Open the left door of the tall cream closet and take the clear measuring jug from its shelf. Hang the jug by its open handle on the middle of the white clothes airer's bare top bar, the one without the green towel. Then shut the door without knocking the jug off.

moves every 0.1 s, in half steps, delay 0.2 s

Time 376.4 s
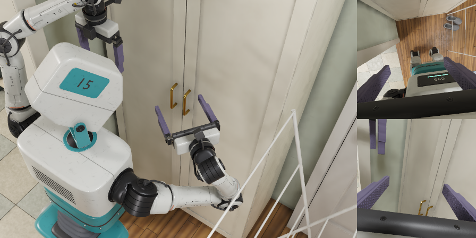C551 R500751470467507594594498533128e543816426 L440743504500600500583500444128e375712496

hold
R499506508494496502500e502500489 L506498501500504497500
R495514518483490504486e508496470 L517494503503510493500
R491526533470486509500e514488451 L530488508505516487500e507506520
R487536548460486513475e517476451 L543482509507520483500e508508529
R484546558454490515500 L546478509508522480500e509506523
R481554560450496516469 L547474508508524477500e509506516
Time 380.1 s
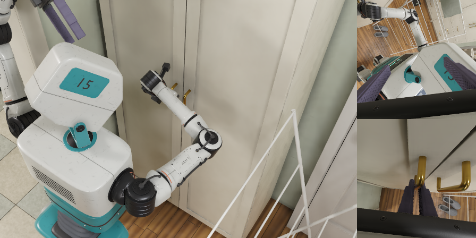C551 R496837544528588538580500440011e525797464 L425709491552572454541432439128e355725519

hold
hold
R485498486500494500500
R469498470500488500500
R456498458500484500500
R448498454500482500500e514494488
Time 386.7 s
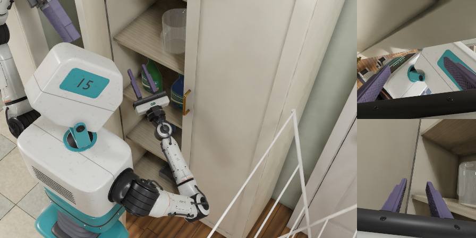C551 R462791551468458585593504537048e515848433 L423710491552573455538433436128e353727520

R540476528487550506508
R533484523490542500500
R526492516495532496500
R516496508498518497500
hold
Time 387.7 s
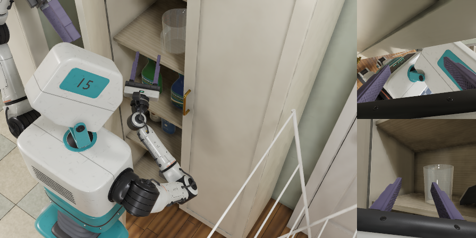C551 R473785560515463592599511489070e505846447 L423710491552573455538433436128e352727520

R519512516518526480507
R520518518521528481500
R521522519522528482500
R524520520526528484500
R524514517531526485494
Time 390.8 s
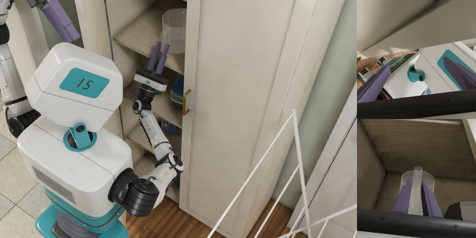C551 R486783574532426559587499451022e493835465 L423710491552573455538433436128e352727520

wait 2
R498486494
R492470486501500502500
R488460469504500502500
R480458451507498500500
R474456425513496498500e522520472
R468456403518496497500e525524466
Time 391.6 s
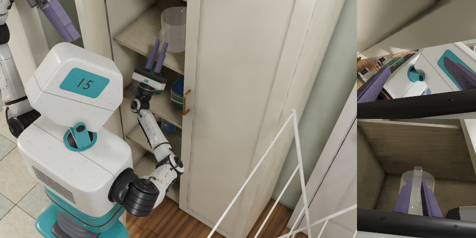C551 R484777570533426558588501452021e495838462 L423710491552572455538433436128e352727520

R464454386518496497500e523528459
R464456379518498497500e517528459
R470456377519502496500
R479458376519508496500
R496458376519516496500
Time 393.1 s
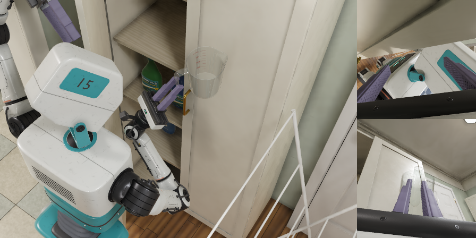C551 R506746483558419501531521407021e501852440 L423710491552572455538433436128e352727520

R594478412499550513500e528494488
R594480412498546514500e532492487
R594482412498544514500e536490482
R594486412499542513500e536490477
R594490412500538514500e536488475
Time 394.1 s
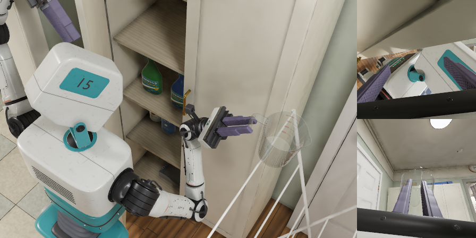C551 R554738436560434454452517414021e516848430 L423710491552572455538433436128e352727520

R534536454507508524500
R515524480506502515500
R504508495
hold
hold
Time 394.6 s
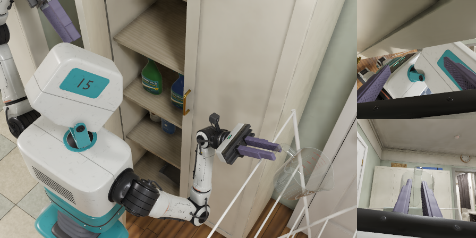C551 R568745420565449443439511421021e517848428 L423710491552572455538433436128e353727520

hold
R501498502497500500500
R493508505500500503500
R478522511506498508500
R468536513509496513500
R464544511513496518500
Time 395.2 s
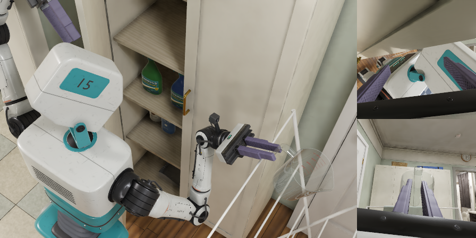C551 R568746420566450443439510421021e516848429 L424710491552573455538433436128e353727520

R465550510515498521500
R467550509517498520500
R467550509518498519500
R466548507518498519500
R466548504517500520500e464492535
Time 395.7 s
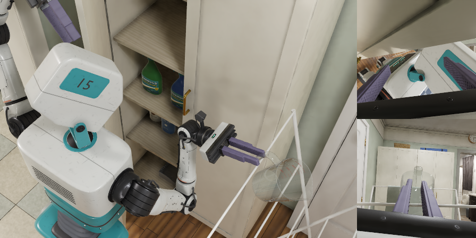C551 R559759424575471441440509420021e505850441 L424710491552573455538433436128e353727520

R468550500518500519500e466490531
R474544498517500517500e469492529
R483532497512500514500e476490522
R492518499507500507500e488494511
R497508500e495498503
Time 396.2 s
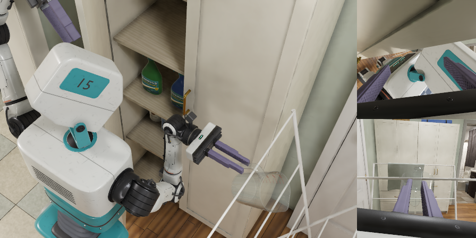C551 R550772424579496438439512421021e494849451 L423710491552573455538433436128e353727520

R500500500500500500500
hold
hold
hold
R498500501500500500536
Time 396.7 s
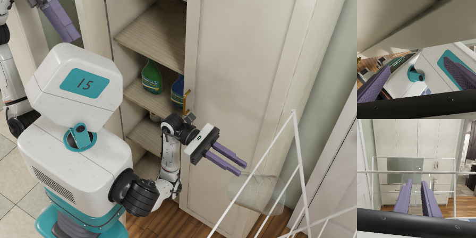C551 R549775424579501438439512422021e492848453 L423710491552572455538433436128e353727519

hold
hold
hold
hold
hold
R498500501499500498500
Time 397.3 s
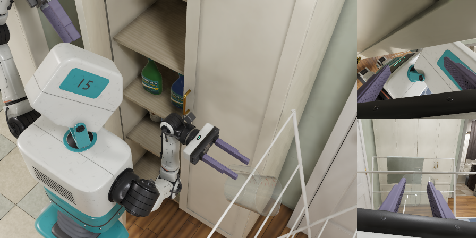C551 R549774424579501438439512422057e492848453 L423710491552573455538433436128e353727519

R482498510500502490500
R465496520500506483500
R454496528499508478500
R452494529500506476500e469518480
R460496523501504480500e470514485
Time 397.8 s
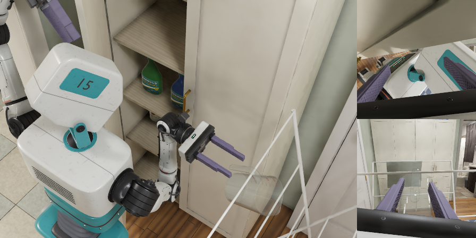C551 R542774428576492436438519424057e490851449 L423710491552573455538433436128e353727519

R470498516500504486500e486510488
R484498509500502490500
hold
hold
hold
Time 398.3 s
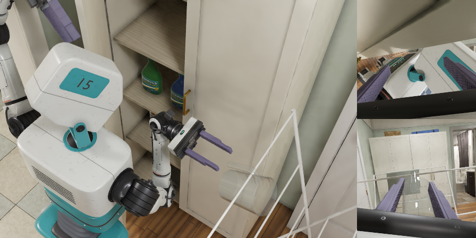C551 R536773432573483434439527425057e486853446 L423710491552573455538433436128e353727520

hold
R500502500
hold
R497500500
R486498508499502496500
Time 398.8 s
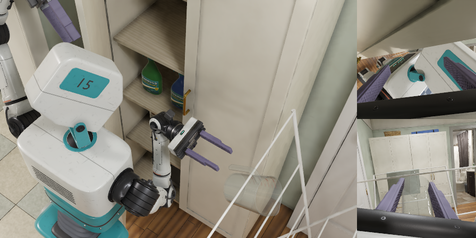C551 R536773432573483434439527425057e486853446 L423710491552572455538433436128e353727520

R470498516500502486503
R441498531497500471500
R416496544495498457480e508522455
R404498551493494449500e518518453
R402500552490492448460e522514458
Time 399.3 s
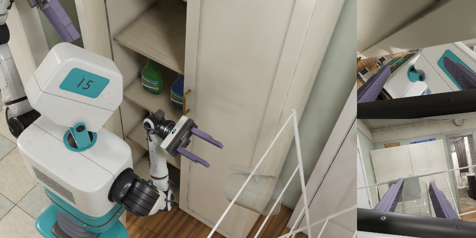C551 R526773437570471435444534425060e485855443 L423710491552573455538433436128e353727520

R404500551489490449500e521510463
R404502551484488450460e523506467
R404504551483488451463e525504470
R404506551481488452477e524502476
R404506551478488452500e526500477
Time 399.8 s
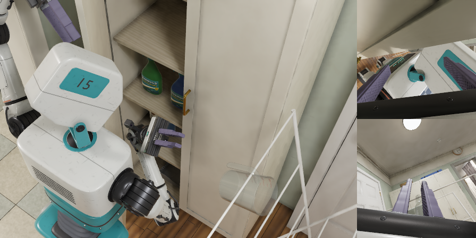C551 R497773453551431448475546415004e492859430 L423710491552573455538433436128e353727520

R402508552475488454500e527498479
R402512552473490455500e526496482
R402512552471490455500e527496483
R402514552469492456500e545486495
R400516553469494456500e564470511
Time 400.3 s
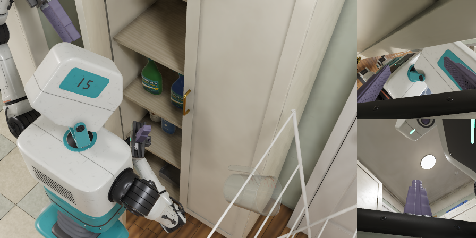C551 R473776465524408469500531405000e496859426 L423710491552573455538433436128e352727520

R400518553469496456500e564464518
R400522553468498454500e555468515
R402524552466500455500e547470511
R405524552466504455500e542470515
R408526553469506456500e533476509
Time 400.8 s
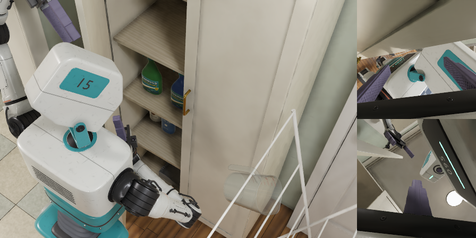C551 R446781479486401499512499401000e509853428 L423710491552572455538433436128e352727520

R410530553469508456500e522484499
R418530553469512456500
R428530553469514456500
R451528549475516464500
R474522540483516473500
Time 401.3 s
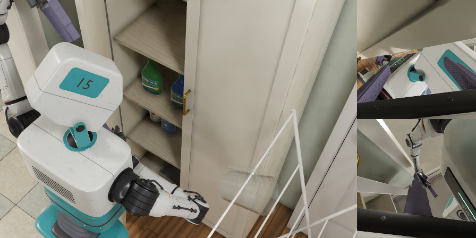C551 R421790494448421532495466406000e517848429 L423710491552572455538433436128e352727520

R490512524490510482500
hold
hold
hold
hold
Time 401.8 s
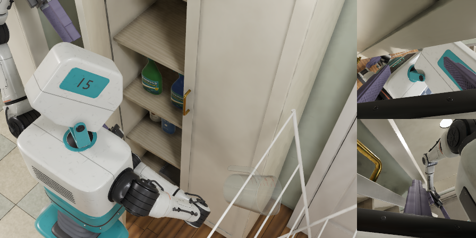C551 R418793500441431542483459410000e517848427 L423710491552572455538433436128e352727520

hold
R513500515496506498500
R528502529494512495500
R544504535495516493500
R557506536497518492500
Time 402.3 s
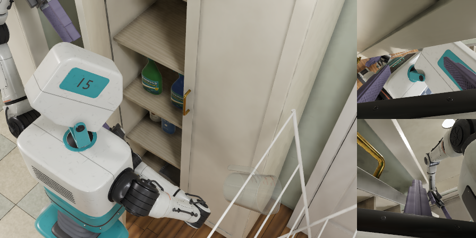C551 R419793502441433545480458411000e517848426 L423710491552572455538433436128e352727520

R577506544495520493500
R586506552492520496500 L501502509500500500500
R586506557492520499500
R585506558493518500500
R583506562494516502500
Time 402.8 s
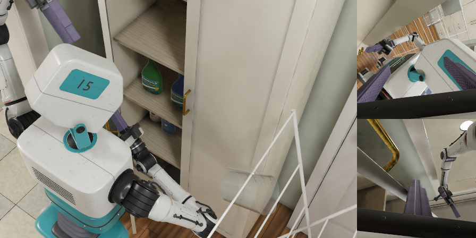C551 R438793508447437557463457418000e523845416 L424709490552573455538433436128e352727520

R582506567492514503500 L496502512
R578508570491514501500
R575508572491514501500e518484515
R572508574490512502500
R573504569490512502500
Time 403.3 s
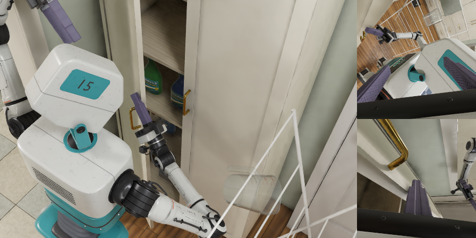C551 R462793518458440568451452427000e529841409 L424709490552573455538434436128e352727520

R576500556491516501500
R577502554488516501500
R570502558488516501500
R564504560487516499500
R553506551487514499500
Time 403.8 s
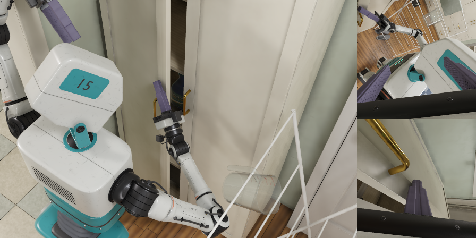C551 R482794536468447578442445439000e532838413 L423710491552573455538433436128e353727519

R542502539490510500500
R530502528492508499500
R519502521493506500500
hold
R502502503
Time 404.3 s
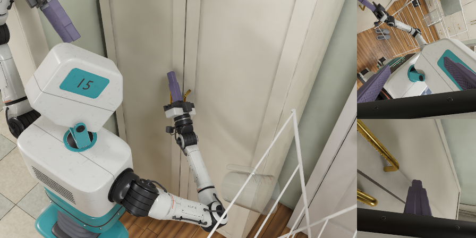C551 R494795548476456586436440451000e530839418 L423710491552573455538433436128e353727519

hold
R500500500
hold
R498500497502498499514
R492498489503496498509
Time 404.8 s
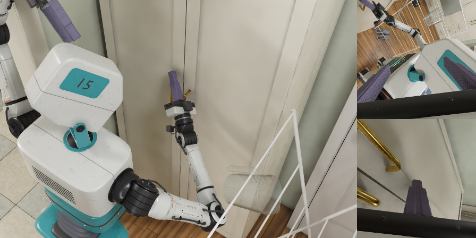C551 R494796548476456587436440452000e530839418 L423710491552573455538433436128e353727519

R481498477504494499540
R462496456509490499540
R450496442512488496540
R455496446510490498540
R468498461508492497540
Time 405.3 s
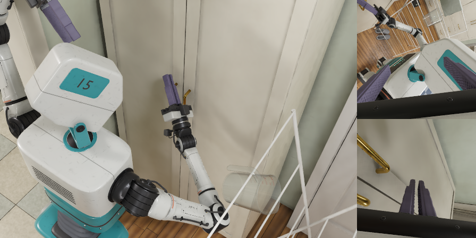C551 R488795541471452583438444445016e532837415 L423710491552573455538433436128e353727519

R483498480506494498529
hold
R498500501500500500500
hold
hold
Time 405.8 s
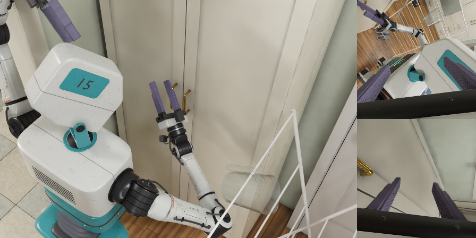C551 R483795534466448579440447440076e533836411 L423710491552573455538433436128e353727519

hold
hold
hold
hold
hold
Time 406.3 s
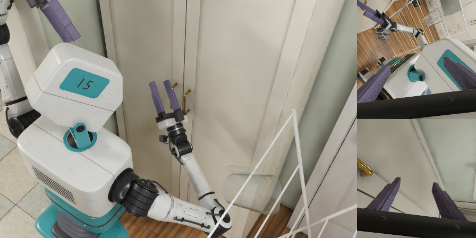C551 R483795534466448579440447440076e533836411 L423710491552573455538433436128e353727519

hold
hold
hold
hold
hold
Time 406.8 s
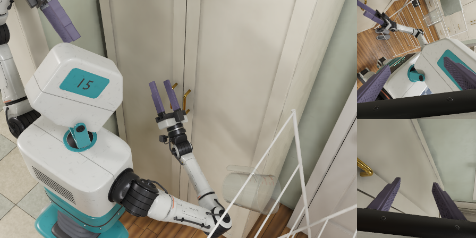C551 R483795534466448579440447440076e533836411 L423710491552573455538433436128e353727519

hold
hold
hold
hold
hold
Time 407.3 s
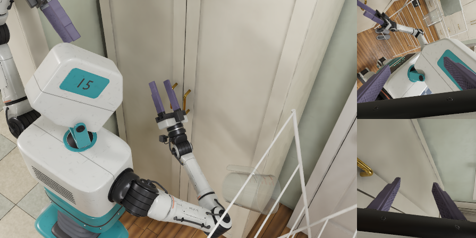C551 R483795534466448579440447440076e533836411 L423710491552573455538433436128e353727519

hold
hold
hold
hold
hold
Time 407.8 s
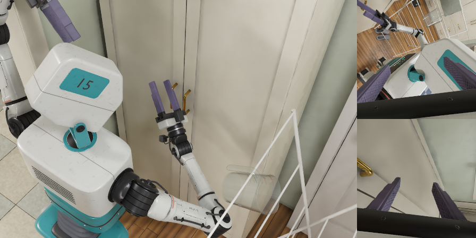C551 R483795534466448579440447440076e533836411 L423710491552573455538433436128e353727519

done
